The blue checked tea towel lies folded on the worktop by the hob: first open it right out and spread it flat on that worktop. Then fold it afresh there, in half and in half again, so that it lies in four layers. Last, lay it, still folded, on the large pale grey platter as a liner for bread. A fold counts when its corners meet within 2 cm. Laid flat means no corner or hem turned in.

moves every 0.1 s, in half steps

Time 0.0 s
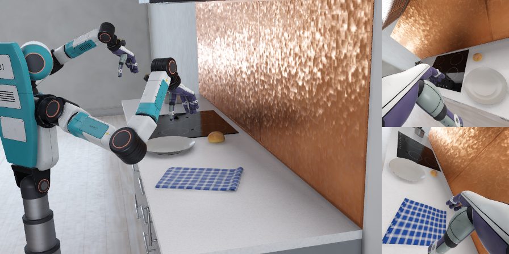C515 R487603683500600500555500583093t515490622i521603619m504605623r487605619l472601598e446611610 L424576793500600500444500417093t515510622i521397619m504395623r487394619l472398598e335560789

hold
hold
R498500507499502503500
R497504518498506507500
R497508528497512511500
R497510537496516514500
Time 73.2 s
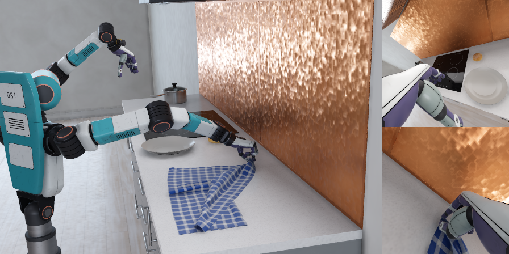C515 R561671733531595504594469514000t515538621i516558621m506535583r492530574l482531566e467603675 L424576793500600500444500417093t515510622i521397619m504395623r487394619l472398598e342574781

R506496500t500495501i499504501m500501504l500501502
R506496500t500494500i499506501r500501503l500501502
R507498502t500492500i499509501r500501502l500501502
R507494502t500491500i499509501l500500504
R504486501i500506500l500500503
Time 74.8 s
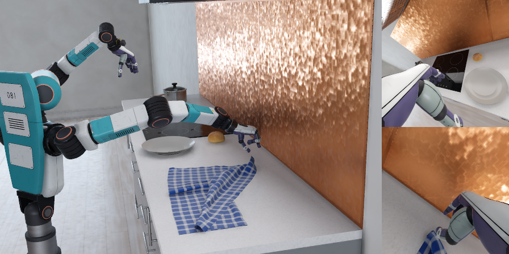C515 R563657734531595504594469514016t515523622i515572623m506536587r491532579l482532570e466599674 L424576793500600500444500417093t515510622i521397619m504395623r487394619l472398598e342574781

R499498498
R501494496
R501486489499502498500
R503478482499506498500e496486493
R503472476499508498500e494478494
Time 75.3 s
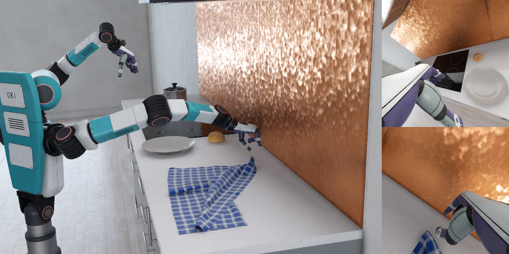C515 R563654731531595503594468512016t515523622i515572623m506536587r491532579l482532570e465597673 L424576793500600500444500417093t515510622i521397619m504395623r487394619l472398598e342574781

R503464470499510496500e492474490
R502458461499510496500e493472483
R504454454499512496500e489470480
R505448444499516496500e488468476
R502446434499518496500e486462475
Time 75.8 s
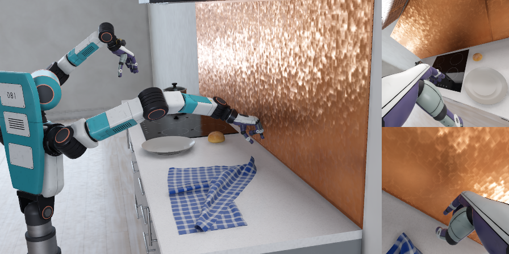C515 R565641718535594498594465500016t515523622i515572623m506536587r491532579l482532570e462589668 L424576793500600500444500417093t515510622i521397619m504395623r487394619l472398598e342574781

R501444426501520496500e482460470
R498442416501524496500e481462466
R495442407501526496500e478464459
R492444397501528496500e476466453
R488448386501530497500e473468450
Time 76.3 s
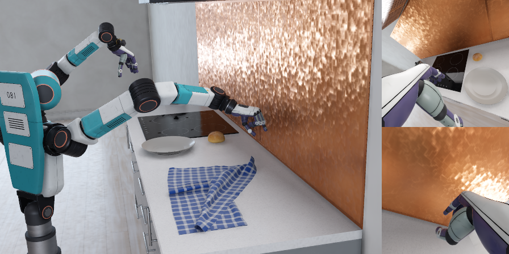C515 R564626692538592491589461477016t515523622i515572623m506536587r491532579l482532570e457579657 L424576793500600500444500417093t515510622i521397619m504395623r487394619l472398598e342574781

R484454379503530497500e470468447
R476462373504532499500e467472443
R470470369506534500500e464476442
R463478365506536500500e464482440
R458488364507538502500e463488438
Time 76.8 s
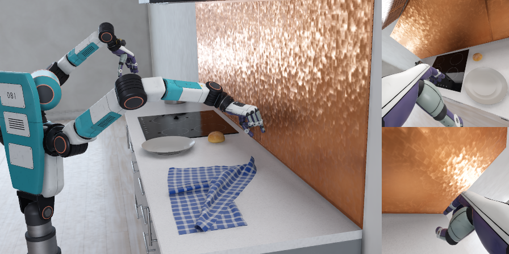C515 R556618657535592485577462449016t515523622i515572623m506536587r491532579l482532570e447572640 L424576793500600500444500417093t515510622i521397619m504395623r487394619l472398598e342574781

R452500366508538504500
R445512371509536503500
R441524376510536505500
R438534386511534507500e466512440
R436542394511532509500e468520439
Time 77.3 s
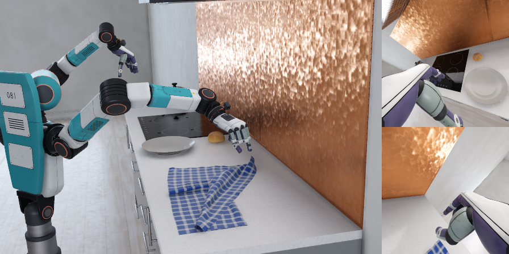C515 R540624623527595485557472423016t515523622i515572623m506536587r491532579l482532570e436572622 L424576793500600500444500417093t515510622i521397619m504395623r487394619l472398598e342574781

R436550405510532511500e469522445
R433556417510530511500e471524450
R435560429512528511500e472528452
R436560439510526511500e475532456
R440560450510522511500e479532461
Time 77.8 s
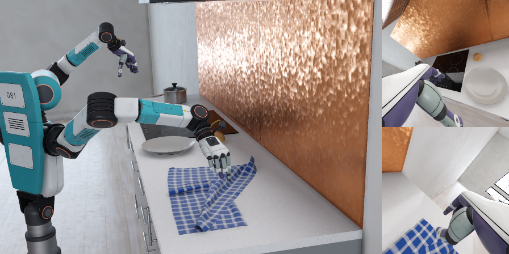C515 R521640603514599490537486408016t515523622i515572623m506536587r491532579l482532570e428580608 L424576793500600500444500417093t515510622i521397619m504395623r487394619l472398598e342574781

R443560462510520511500e483532466
R448556469510518511500e484530470
R453552477508516510500e486528475
R458546482508512510500e489526478
R465540488507510508500e490524482
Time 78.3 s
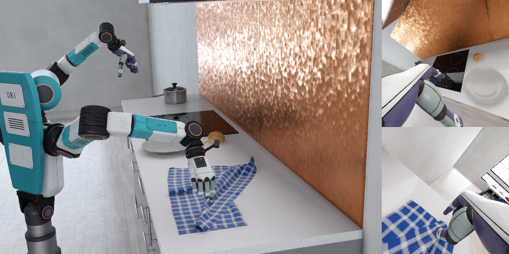C515 R508655596504600498524497403016t515523622i515572623m506536587r491532579l482532570e423588600 L424576793500600500444500417093t515510622i521397619m504395623r487394619l472398598e342574781

R472532492504508507500e493522485
R477526495504506505500e497516490
R484518497503504503500e498510494
R491508497501502504500e499506496
R496502499501502502500
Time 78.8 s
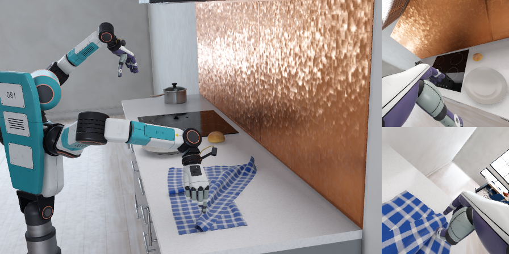C515 R503660595500600500520500402016t515523622i515572623m506536587r491532579l482532570e421592597 L424576793500600500444500417093t515510622i521397619m504395623r487394619l472398598e342574781

hold
hold
R500498500
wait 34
R506508506500514500500t500502500i500498500
R515518514500526500500t500498500i500502500
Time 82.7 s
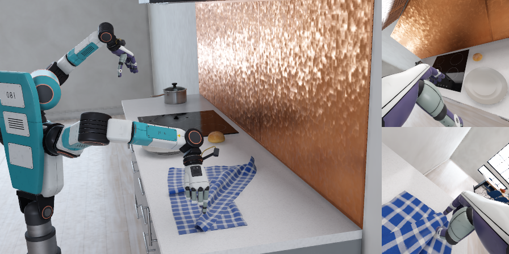C515 R504662596500600500512500401015t515524622i515571623m506536587r491532579l482532570e423592598 L424576793500600500444500417093t515510622i521397619m504395623r487394619l472398598e342574781

R518524517500532500500
R518524515500532500500
R515524514500530500500
R513526513500524500500
R506532506500514500500
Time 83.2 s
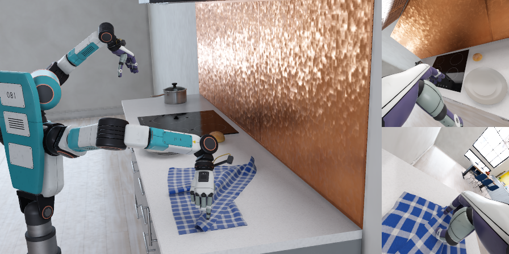C515 R509669600500600500486500401019t515521622i515574623m506536587r491532579l482532570e435599603 L424576793500600500444500417093t515510622i521397619m504395623r487394619l472398598e342574781

R501534502
R500520500
R500506500
hold
hold
hold
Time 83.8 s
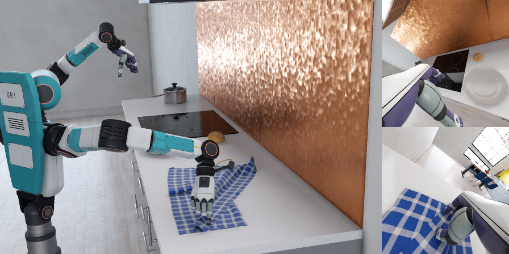C515 R509673600500600500485500401019t515521622i515574623m506536587r491532579l482532570e437600604 L424576793500600500444500417093t515510622i521397619m504395623r487394619l472398598e342574781

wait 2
R500500500
R500502500
hold
R498502501
hold
R500502500
R500504500t500504499i500491499
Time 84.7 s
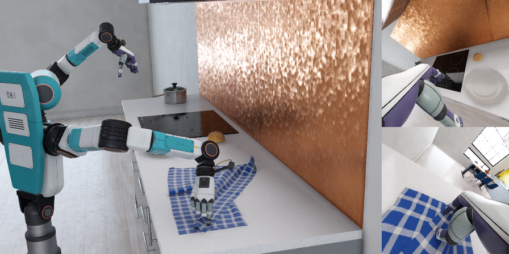C515 R509673601500600500485500401018t515522622i515574623m506536587r491532579l482532570e437600604 L424576793500600500444500417093t515510622i521397619m504395623r487394619l472398598e342574781

Rt500506499
Rt500505500
Rt500504500
R499504498t500504500
Rt500504500
Rt501504499i500501500
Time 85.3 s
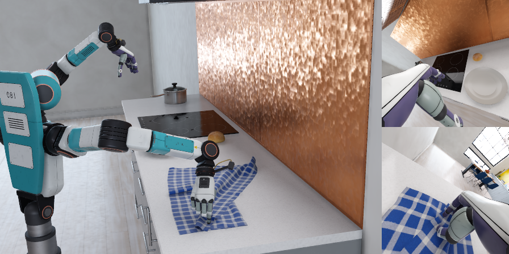C515 R509673601500600501485501401009t515527622i515565622m506536587r491532579l482532570e437600604 L424576793500600500444500417093t515510622i521397619m504395623r487394619l472398598e342574781

Rt502515495i502488497m500499497r500499496l501500498
Rt503526490i504476493m500498496l501499496
Rt503527488i504474490m500498496r500499496l502499496
Rt502517492i503483493m500498496r500499496l502499496
Rt501515493i501485494m500498496r500499496l501500496
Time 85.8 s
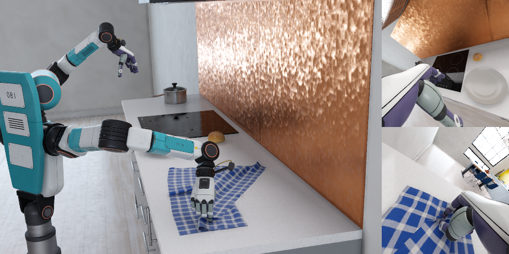C515 R509674601500600500485500401000t516540618i518554620m506534582r491530574l483531564e437601604 L424576793500600500444500417093t515510622i521397619m504395623r487394619l472398598e342574781

Rt501512495i500488495m501499496r500499496l501499496
Rt502510496i502489496m501499496r500499496l501499496
Rt501506499i501494499m500499496r500499496l501500496
Rt500501501i500499500m500499496r500499496
Rt502511498i502490497m500499496r500499496l500501499
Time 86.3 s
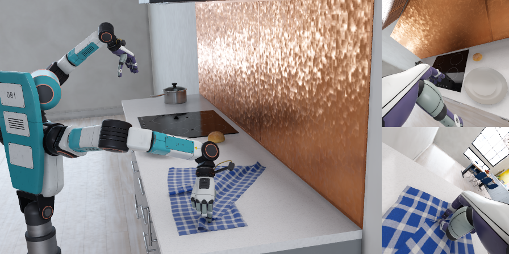C515 R509674601500600500485500401000t515540619i517555621m507532576r492529568l484531558e437601604 L424576793500600500444500417093t515510622i521397619m504395623r487394619l472398598e342574781

Rt503522491i504477490m500500497r500500497
R500500500502502499500t504527487i505472486m500500497r500500497
Rm500500497r500500497l500500499
Rm500500497r500500497
Ri505470485r500500497
hold
Rt504525486m500500499
Rr500501498
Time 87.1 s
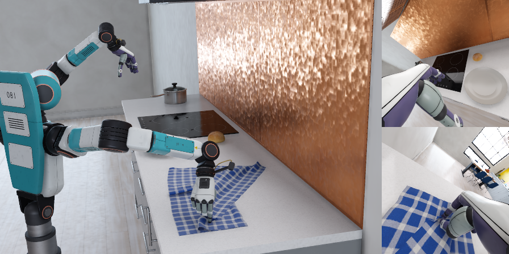C515 R509674601500600501485501401000t515543620i517556621m507532570r492528565l483531556e437601604 L424576793500600500444500417093t515510622i521397619m504395623r487394619l472398598e342574781

R499494498
R502476499
R509460503
R521452506
R525458505
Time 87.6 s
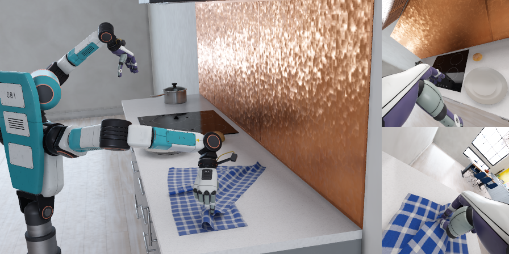C515 R512665601500600501485501401000t515543620i517556621m507532570r492529564l483531556e437600605 L424576793500600500444500417093t515510622i521397619m504395623r487394619l472398598e342574781

R516476503
hold
hold
hold
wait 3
R502478499
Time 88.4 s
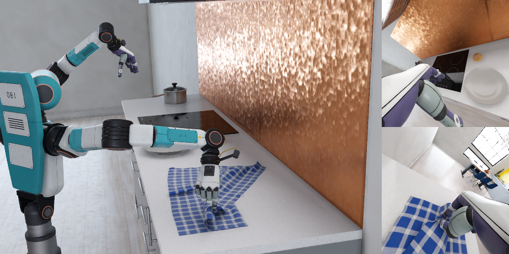C515 R513664602500600501485501401000t515543620i517556621m507532570r492529564l483531556e439600606 L424576793500600500444500417093t515510622i521397619m504395623r487394619l472398598e342574781

R506458500498498501500
R520458502490490501500
R537466505484480501500
R548474505479474500500
R552478504477474499500
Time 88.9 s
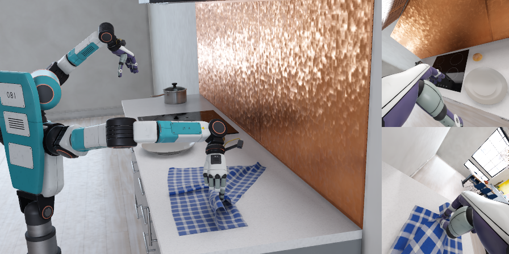C515 R521654602500600490497490400000t515543620i517556621m507532570r492529564l483531556e442600609 L424576793500600500444500417093t515510622i521397619m504395623r487394619l472398598e342574781

R554482506476472497500
R559484506477472495500
R561486506479472494500
R561490506479472494500
R561492506479472492500
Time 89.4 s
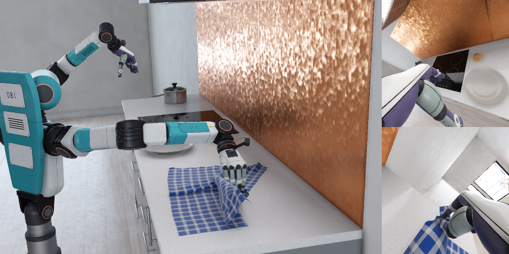C515 R537650603507595471522470407000t515543620i517556621m507532570r492529564l483531556e449604615 L424576793500600500444500417093t515510622i521397619m504395623r487394619l472398598e342574781

R563494507479472492500t504526486
R563500507478472490500
R564508504477472488500
R566516504479472488500
R569524505483472487500
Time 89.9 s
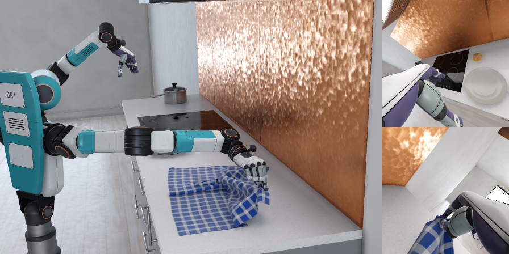C515 R554650603522588457540452422000t515543620i517556621m507532570r492529564l483531556e454612620 L424576793500600500444500417093t515510622i521397619m504395623r487394619l472398598e342574781

R571528506482472485500
R571530504482472485500
R566532504482470485500
R562532503482472485500
R554534504485476486500
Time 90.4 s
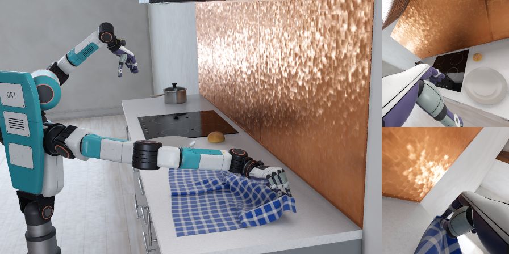C515 R573658604544576452551435444000t515543620i517556621m507532570r492529564l483531556e459627627 L424576793500600500444500417093t515510622i521397619m504395623r487394619l472398598e342574781

R547538504490482489500
R540538502492486490500
R532536502494486489500
R520522504496490493500
hold
